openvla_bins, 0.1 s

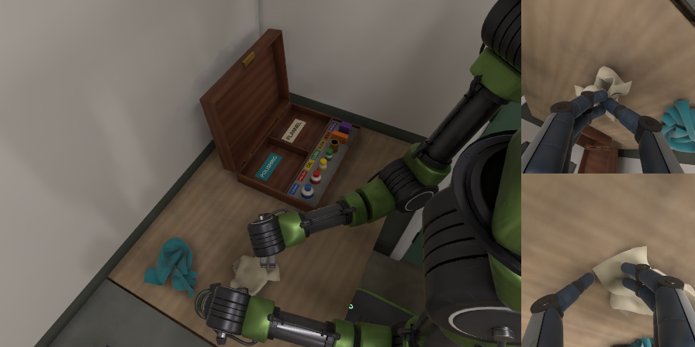R 22 221 1018, 4 62 79, -3 79 -62, 37, tips 0 -28 145, 12 26 146, -12 27 147. L -66 308 908, 27 18 94, -96 14 25, 0, tips 0 3 144, 12 -9 146, -12 -10 145. Base. Camera 983, -3 -61 -79

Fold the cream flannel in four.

128 129 130 128 128 128 76 128 128 128 128 128 128 128 128 128 128 128 128 128 128 128 0 128 128 128 128 128 128 128 128 128 128 128 128
